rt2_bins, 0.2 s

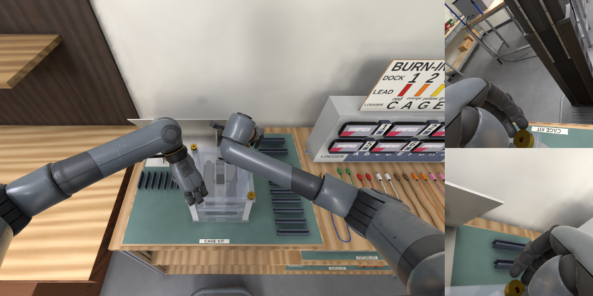R 604 -96 229, 1 0 -100, 82 -57 1, 27, tips 17 24 124, 25 67 125, 6 69 125, -14 63 121. L 407 99 229, 0 1 -100, 79 61 0, 27, tips 17 -23 124, 25 -67 125, 6 -67 124, -14 -63 121. Base. Head -1 52. Camera 127 0 816, 62 -1 -78, -1 -100 0

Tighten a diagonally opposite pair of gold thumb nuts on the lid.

0 128 129 128 127 128 208 181 128 128 128 128 128 128 128 128 128 128 128 128 128 128 128 129 128 206 180 128 127 128 127 129 128 128 128 128 128 127 128 128 128 128 128 128
